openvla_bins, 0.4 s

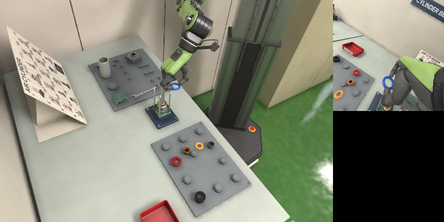R 29 -82 932, 0 73 69, -82 39 -41, 20, tips 17 21 107, 17 70 108, 6 44 67, -10 42 60. Base. Camera 881, 3 -64 -77

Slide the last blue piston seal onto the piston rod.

101 110 157 140 144 154 47 128 128 128 128 128 128 128 128 128 128 128 128 128 128 128
